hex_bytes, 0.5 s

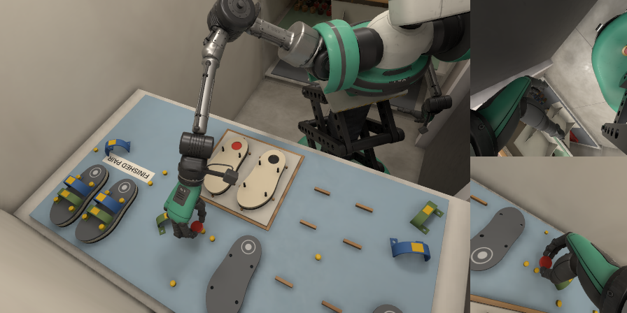R -167 674 272, 7 100 -5, -57 0 -82, 23, tips 15 27 124, 23 65 125, 6 66 125, -10 42 56, -22 41 51. L 663 993 872, -37 61 70, -82 -57 7, 96, tips 15 12 123, 21 -106 124, 4 -106 125, -13 -107 122, -28 -104 102. Base. Camera 1596, -8 81 58, 99 10 0

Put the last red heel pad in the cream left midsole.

8835417EA8668013EEE9F800800800800800800800800800800800800800800800800800800800800800000800800800800800800800800800800800800800800800800800800
